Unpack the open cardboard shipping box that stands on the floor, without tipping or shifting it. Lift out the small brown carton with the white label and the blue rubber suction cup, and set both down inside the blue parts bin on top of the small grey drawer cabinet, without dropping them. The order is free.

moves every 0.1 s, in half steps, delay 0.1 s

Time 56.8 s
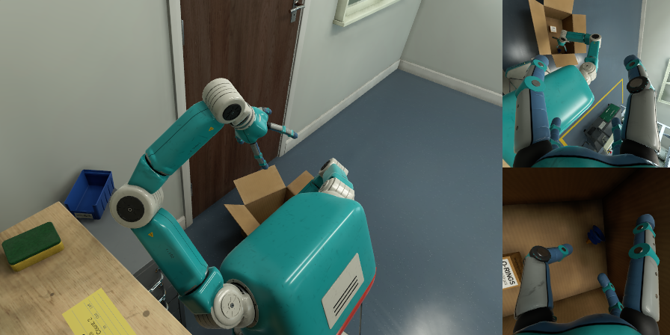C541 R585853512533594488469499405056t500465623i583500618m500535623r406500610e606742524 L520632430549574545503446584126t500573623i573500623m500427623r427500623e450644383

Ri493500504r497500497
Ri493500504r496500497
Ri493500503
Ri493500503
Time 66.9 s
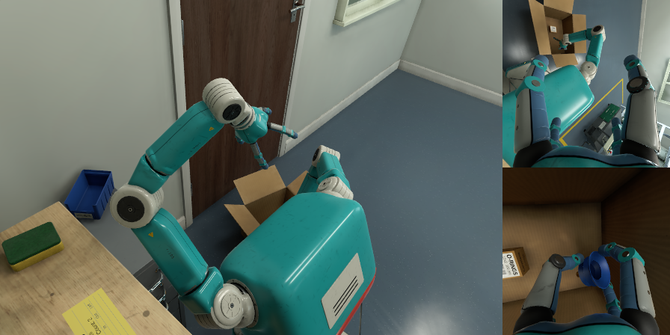C541 R588842510527596493474501404034t500486624i532500623m500534627r399500603e599722532 L520632430549574545503446584126t500573623i573500623m500427623r427500623e450645383

R479392508499502499500
R476392503499504499500
R470394497499508501500
R462398495499512501500
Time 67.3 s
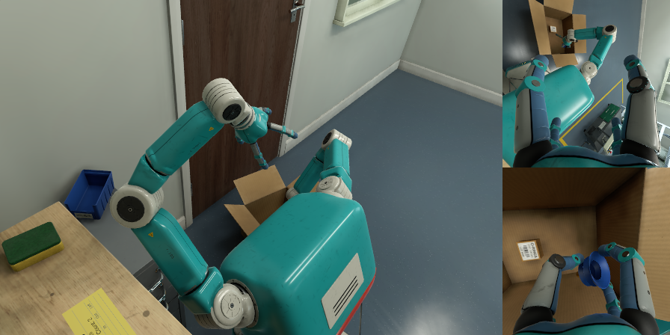C541 R583822512527596493472500404034t500486624i532500623m500534627r399500603e604709533 L520632430549574545503446584126t500573623i573500623m500427623r427500623e450645383

R454402488497514500500
R447406481497518500500e506456497
R438414473497524503500
R429426465497528503500
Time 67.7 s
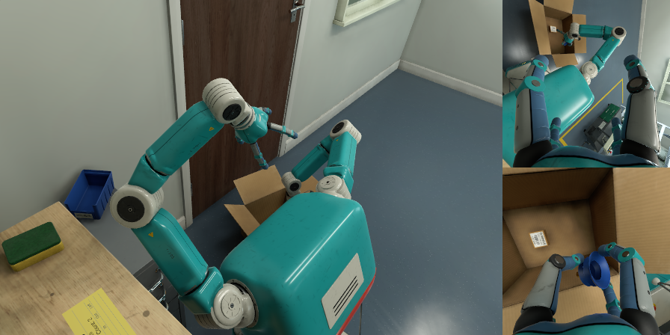C541 R573800509525596489462499408034t500486624i532500623m500534627r399500603e609697531 L520632430549574545503446584126t500573623i573500623m500427623r427500623e450645383

R420438460496532502500
R414448455494534503500
R415450450494536503500
R420448449494536503500e448492510
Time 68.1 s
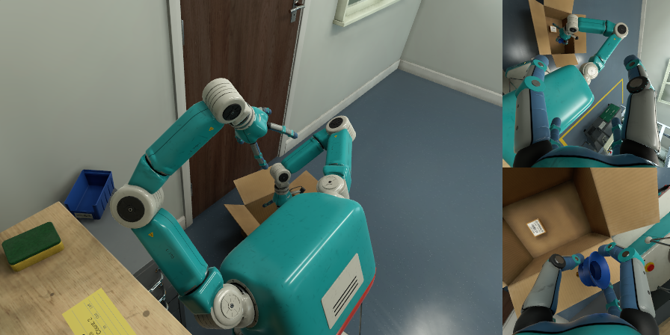C541 R556786500519596481441496419034t500486624i532500623m500534627r399500603e602695533 L520632430549574545503446584126t500573623i573500623m500427623r427500623e450645383

R422446449496536504500e451490507
R421444450496536504500e449486505
R421446450496536504500
R421448450494538503500
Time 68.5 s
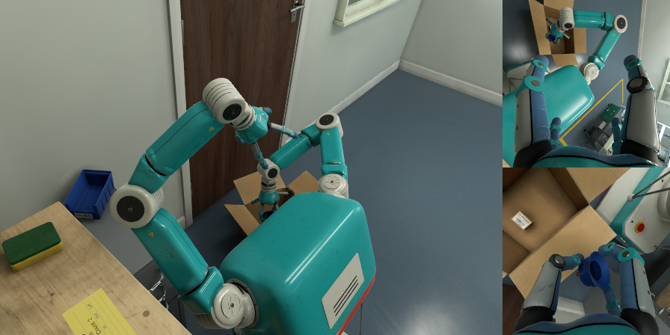C541 R538775489510596474422491439034t500486624i532500623m500534627r399500603e590693534 L520632430549574545503446584126t500573623i573500623m500427623r427500623e450644383

R423444451494538503500
R424440453496536504500
R423438454496536504500e441476490
R424438453496536504500e441472487
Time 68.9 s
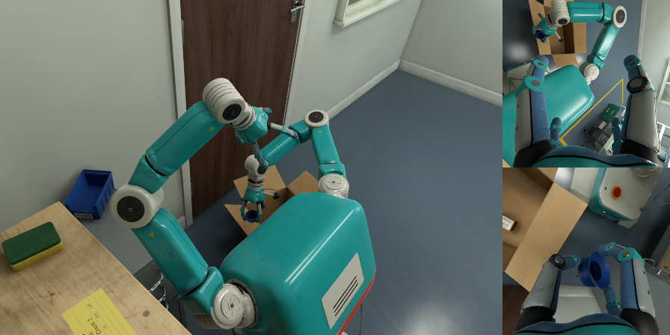C541 R520763478500595469408488463034t500486624i532500623m500534627r399500603e577690534 L520632430549574545503446584126t500573623i573500623m500427623r427500623e450645383

R425438451496536504500e440474483
R424438450496536504500e440472480
R423438451496536504500e439466475
R421436450496536504500
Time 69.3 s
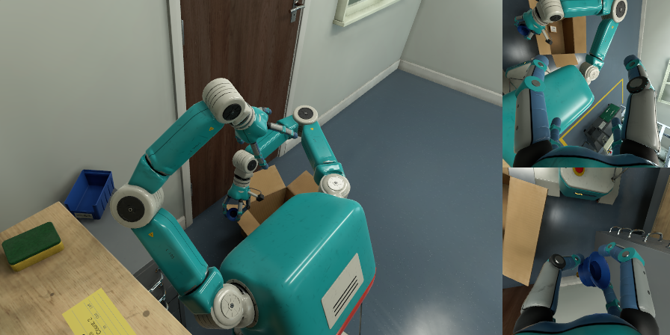C541 R501748466487594468402484493034t500487623i532500623m500534627r399500603e560682528 L520632430549574545503446584126t500573623i573500623m500427623r427500623e450644383

R421434450496538504500
R424434450494538503500
R425430451496536504500
R428430451496536504500e449456449
